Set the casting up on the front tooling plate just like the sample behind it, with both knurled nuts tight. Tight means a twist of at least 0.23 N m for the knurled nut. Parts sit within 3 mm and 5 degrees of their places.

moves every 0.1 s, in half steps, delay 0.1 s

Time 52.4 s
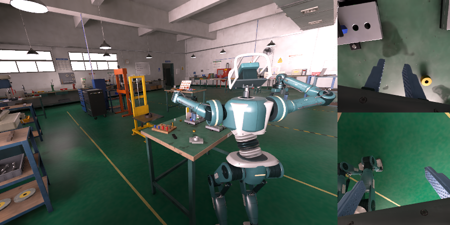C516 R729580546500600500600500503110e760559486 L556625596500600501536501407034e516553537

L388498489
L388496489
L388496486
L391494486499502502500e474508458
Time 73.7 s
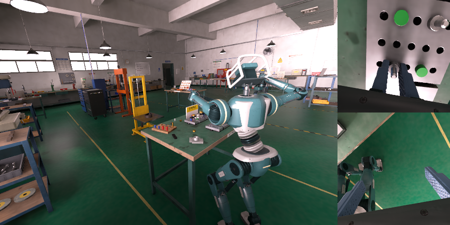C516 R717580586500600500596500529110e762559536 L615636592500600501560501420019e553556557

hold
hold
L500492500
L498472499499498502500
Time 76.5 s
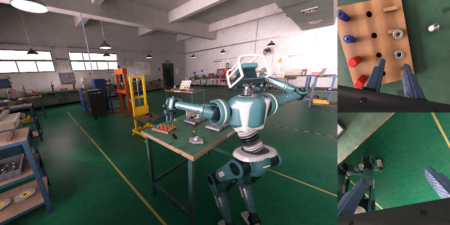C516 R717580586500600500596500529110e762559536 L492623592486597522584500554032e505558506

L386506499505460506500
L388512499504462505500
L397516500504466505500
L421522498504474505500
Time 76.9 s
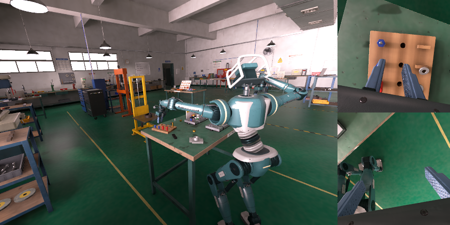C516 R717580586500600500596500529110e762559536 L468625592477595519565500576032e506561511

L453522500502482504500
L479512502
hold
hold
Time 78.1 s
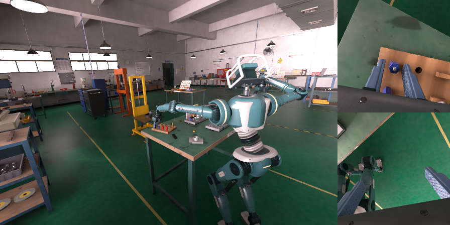C516 R717580586500600500596500529110e762559536 L458637592473594518557500582032e508568518

L501500498500500500468
hold
L498500499
hold
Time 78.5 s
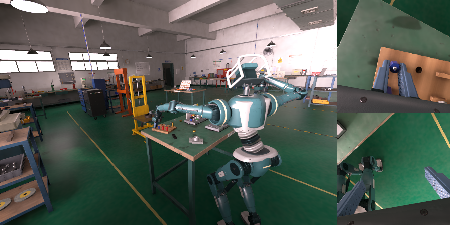C516 R717580586500600500596500529110e762559536 L459637592473594518557500582015e508568517

hold
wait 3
L502478501
L508456503500502500500
L534438505500510500500
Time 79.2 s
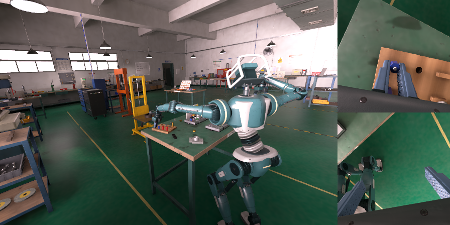C516 R717580586500600500596500529110e762559536 L459636592473594518557501582015e508568517

L564436508500518500500
L590444513500524500500
L605460514500528500500
L610476510498530499500
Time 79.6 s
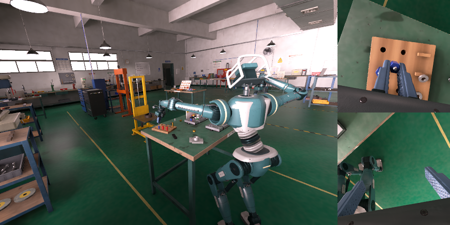C516 R717580586500600500596500529110e762559536 L470623594474594522566501575015e506561511

L613484510500532497500
L612492511500530497500
L614496515500530500500
L615498516500532500500
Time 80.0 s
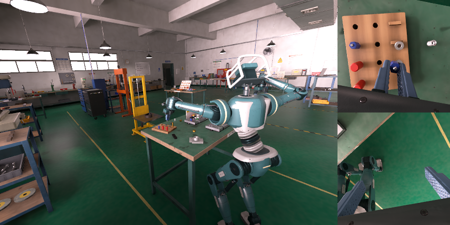C516 R717580586500600500596500529110e762559536 L494620596480594526581500559015e506558507

L616498515501532498500
L616500515500532497500e510486523
L618500513498532499500
L616498515500530500500
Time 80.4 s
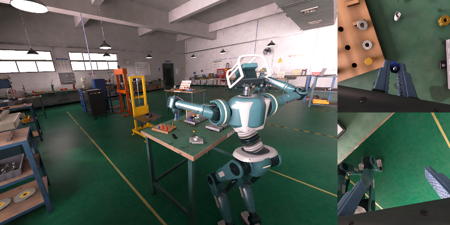C516 R717580586500600500596500529110e762559536 L518619599487594530592500539015e507556510

L612498514500530500500
L613500512500532500500
L616500512498532499500e528486549
L615500514500530497500e533484550
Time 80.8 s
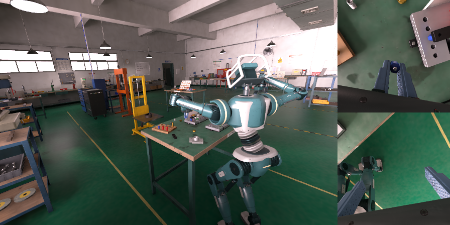C516 R717580586500600500596500529110e762559536 L542619602493594532598501517015e511554518

L614498515501532498500
L613498512500532500500
L616500509500530500500
L616498512501530498500
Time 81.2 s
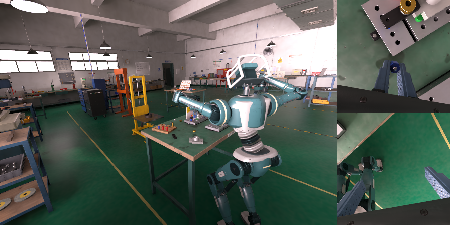C516 R717580586500600500596500529110e762559536 L566619605501595533600501494015e519551530

L613498512501532498500e554494555
L612498514500532500500e561494556
L614498515500530500500e564500555
L616498515500530500500e568504553
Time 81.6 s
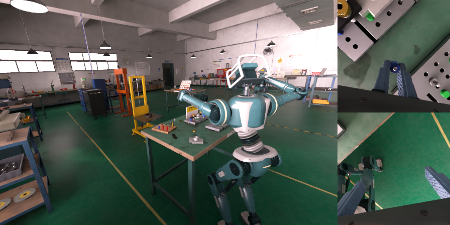C516 R717580586500600500596500529110e762559536 L590619607509594532596501472015e530550542

L614498515501530498500e571504548
L612502514501530498500
L612504514500530500500
L613512512500532500500
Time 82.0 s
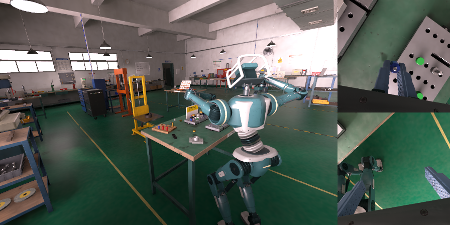C516 R717580586500600500596500529110e762559536 L615619610516594529587500452015e546551552

L610518510501532498500
L607528508501530498500
L600534507501526498500
L572540507500518500500
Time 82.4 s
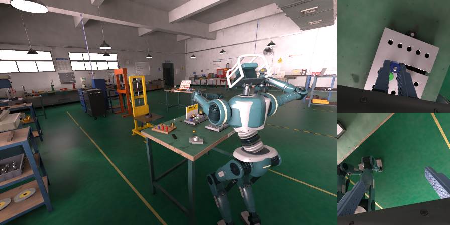C516 R717580586500600500596500529110e762559536 L638623612522595524574500433015e563558560

L538540506500510500500
L515526504
L503510502503502500500
hold
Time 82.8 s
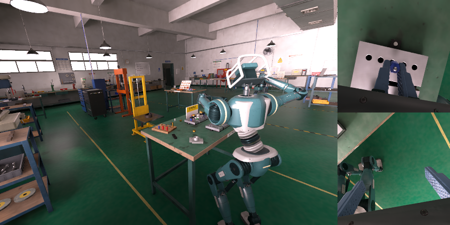C516 R717580586500600500596500529110e762559536 L649630613524595522567500426015e573564562

hold
hold
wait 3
L499502502
L497502500
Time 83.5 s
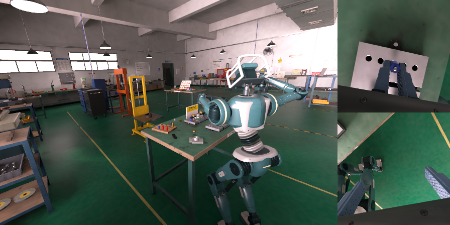C516 R717580586500600500596500529110e762559536 L649630613524594523567501426015e573564562

L498506499
L498508499
L500512500
L500512500
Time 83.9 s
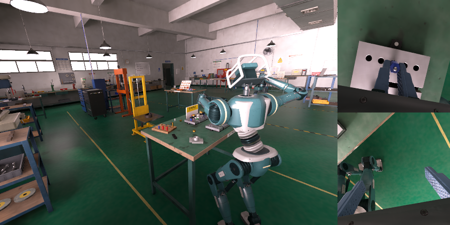C516 R717580586500600500596500529110e762559536 L649631613524594523567501426015e572564562

L500514500
L500512500
L500512500
L500510500
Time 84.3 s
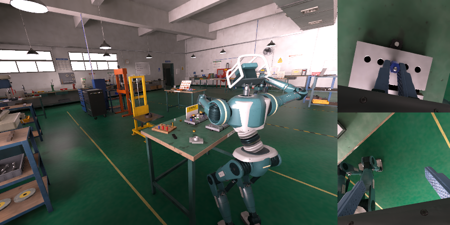C516 R717580586500600500596500529110e762559536 L649634613524594523567501426015e573566563

L498508499
hold
hold
L500500500
L500500500500500500500
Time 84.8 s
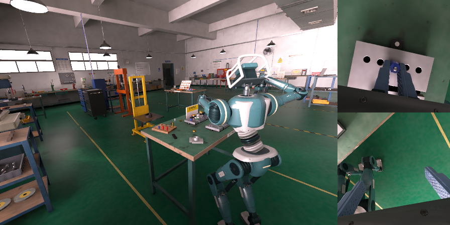C516 R717580586500600500596500529110e762559536 L649635613524594523567501426015e573566563

hold
hold
L500500500500500500515
L500500500500500500512
